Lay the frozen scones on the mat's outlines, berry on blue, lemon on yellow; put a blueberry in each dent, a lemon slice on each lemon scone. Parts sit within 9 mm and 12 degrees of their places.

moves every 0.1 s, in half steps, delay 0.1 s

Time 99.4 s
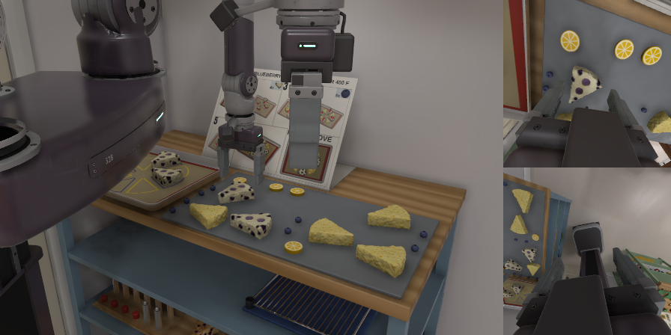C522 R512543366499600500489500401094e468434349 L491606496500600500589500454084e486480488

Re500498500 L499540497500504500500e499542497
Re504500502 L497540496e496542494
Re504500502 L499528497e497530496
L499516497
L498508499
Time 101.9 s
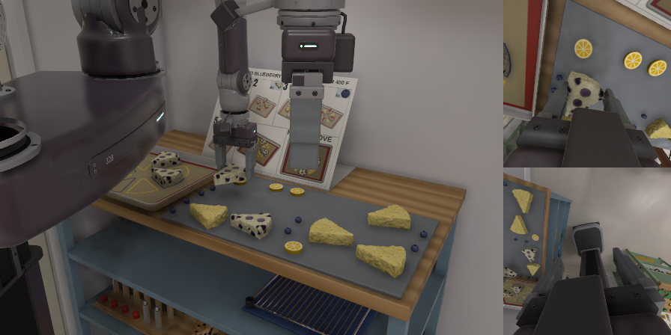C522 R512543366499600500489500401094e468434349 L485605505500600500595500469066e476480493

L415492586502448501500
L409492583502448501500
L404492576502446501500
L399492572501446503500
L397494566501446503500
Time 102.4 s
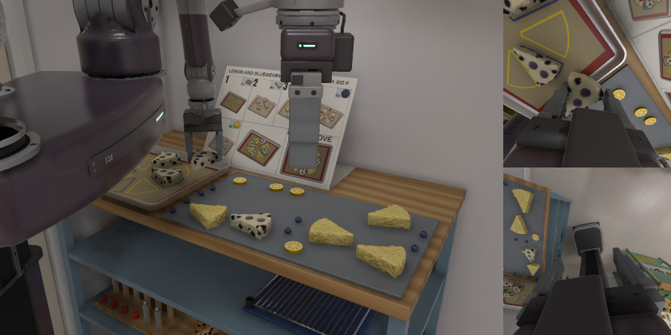C522 R512543366499600500489500401094e468434349 L461604528501600499598499518066e454483502

L398498560501446503500
L399500554501448503500
L401500546501448503500
L401502541504446502500
L403504536502446501500
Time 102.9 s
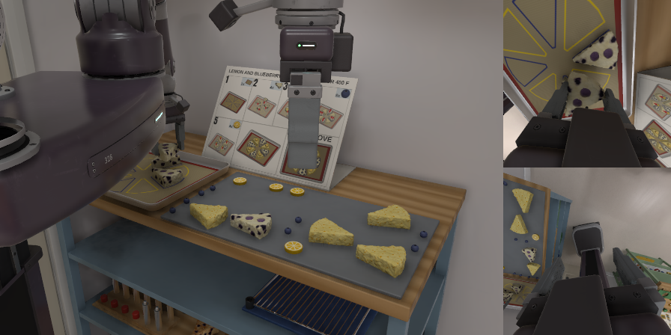C522 R512543366499600500489500401094e468434349 L433604543501600499577500563066e436490505

L407504529501446503500
L412506522501448503500
L417506520501448503500
L429506515501454503500
L443506508502460501500
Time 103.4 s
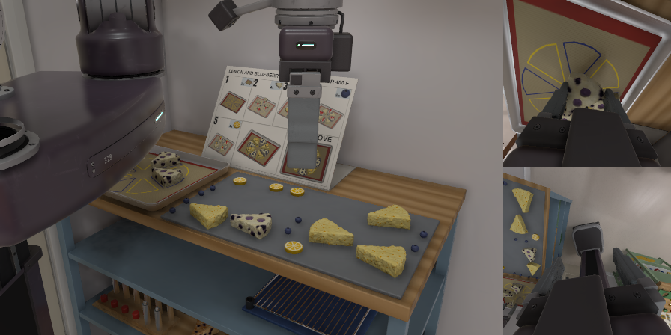C522 R512543366499600500489500401094e468434349 L409606551500600500537500593066e422499504

L461504503502470501500
L476500500501482503500
L490498497499492502500
hold
L500498500
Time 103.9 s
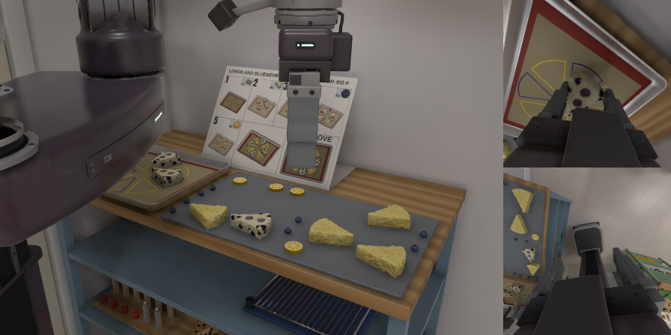C522 R512543366499600500489500401094e468434349 L401607552500600500519500598066e419503504

hold
hold
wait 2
L502496496
hold
hold
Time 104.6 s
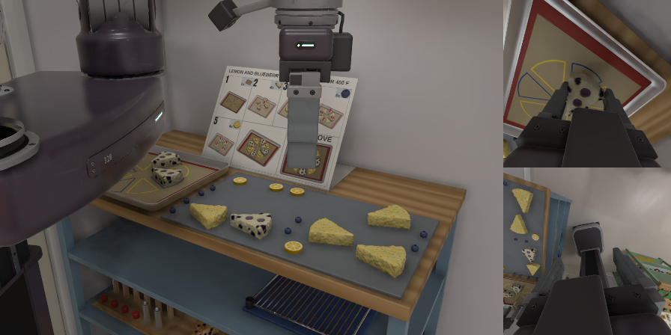C522 R512543366499600500489499401094e468434349 L401607552500600500519500598066e419503504

hold
L500518496
L500538496
L500540496
L501528498
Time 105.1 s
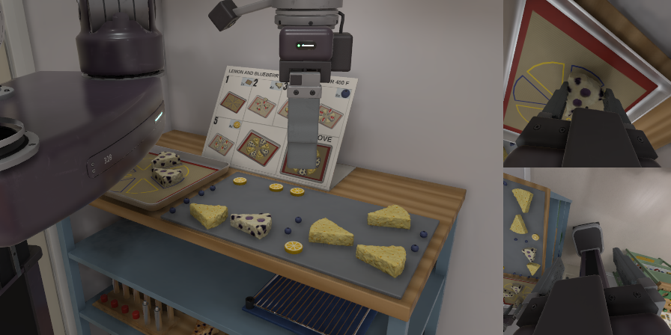C522 R512543366499600500489500401094e468434349 L401614551500600499519501598066e419509504

L501516498
L501508498502500501514
L501502498502500501511
hold
hold
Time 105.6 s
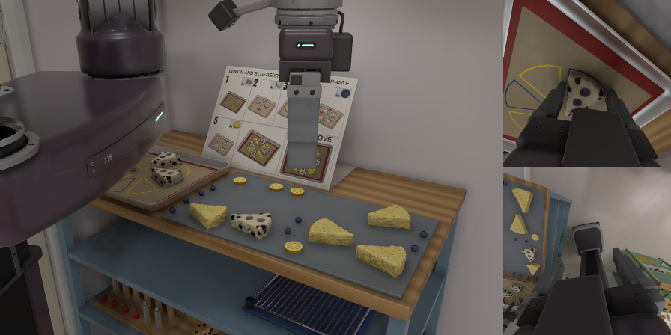C522 R512543366499600500489500401094e468434349 L401616552500600500519500598077e419512504

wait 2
L501476498
L505456498
L528446498500506500500
L557446496498512499500
L589460489498518499500
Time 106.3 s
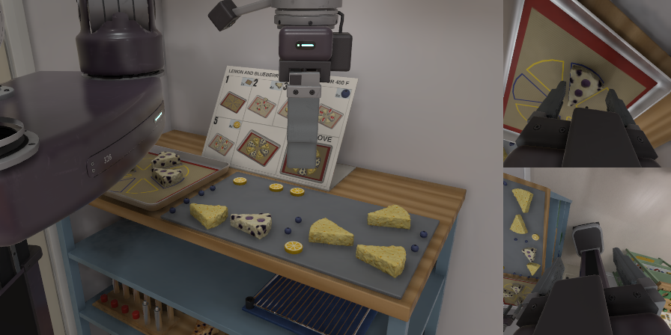C522 R512543366499600500489499401094e468434349 L405608552499600501522499598077e423500504

L615478477498520499500
L624486464500520500500
L621490451501518498507
L617492441499516497500
L615494435498514499500
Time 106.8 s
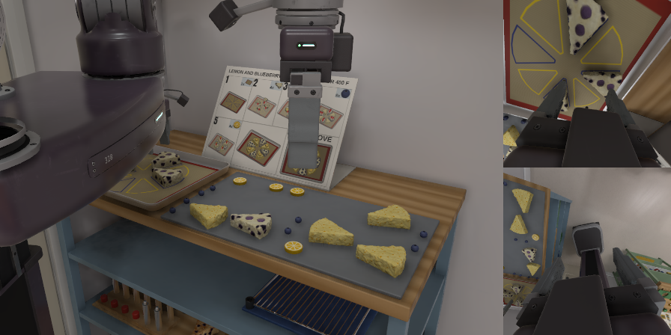C522 R512543366499600499489499401094e468434349 L436603543500600501538499592084e442486504

Re498500499 L611496429498512499500e577470492
L608498427498512499500
L604498421499512497500
L599500414499512497500
L594500410498512499500
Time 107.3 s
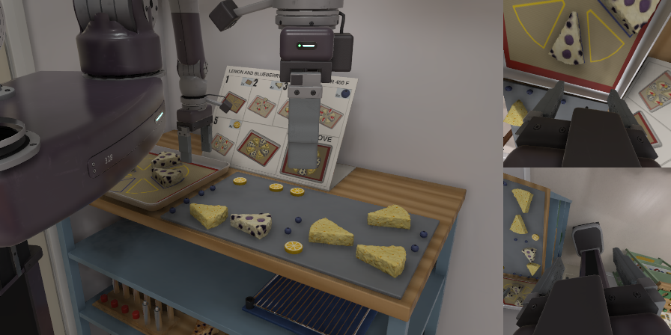C522 R512543366499600499489499401094e468434349 L466603523500600501549500587084e463479499

L590502405498510499500
L583502400499510497500
L577502395499510497500
L570504391500510500500
L564504389500512500500
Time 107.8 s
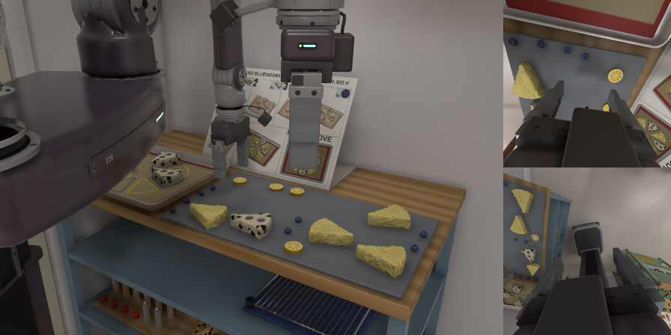C522 R512543366499600499489499401094e468434349 L489604496500600500557499582084e486478486

L555504385500512500500e558504406
L544502384498510499500e553504408
L531502393498510499500
L518502407498510499500
L507504430498508499500
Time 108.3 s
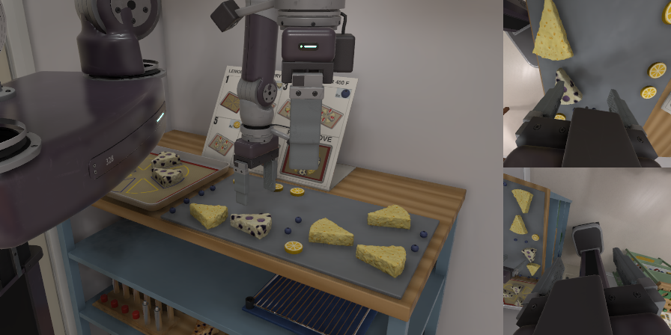C522 R512543366499600500489499401094e468434349 L501605465499600501565500576084e501479462

L504502455499506497500
L500500478
hold
L496498498498500499500
hold
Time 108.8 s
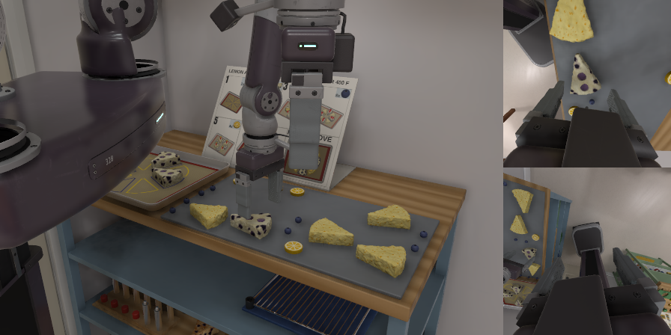C522 R512543366499600500489499401094e468434349 L502606457500600501568500574084e503479457

hold
hold
hold
hold
L496500500
hold
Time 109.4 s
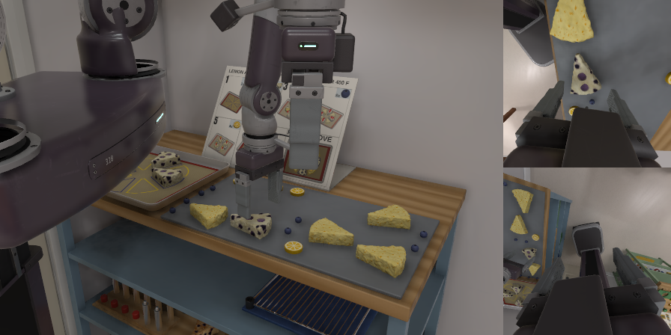C522 R512543366499600500489500401094e468434349 L502606457500600500568500574084e503479457

hold
hold
L498518499500502500500
L498540499500504500500
L500540500
L500530500
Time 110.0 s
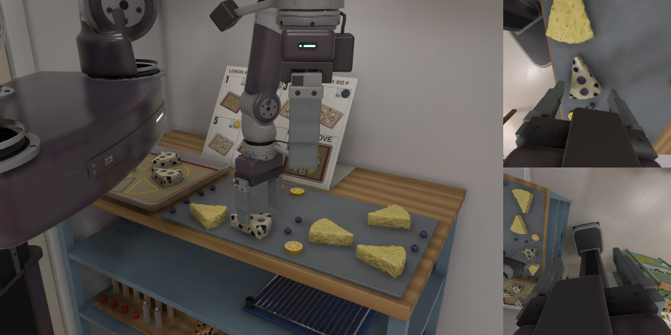C522 R512543366499600500489500401094e468434349 L502612457500600500569500573084e505486459

L498518499
L496508498
hold
hold
L499498497500500500473
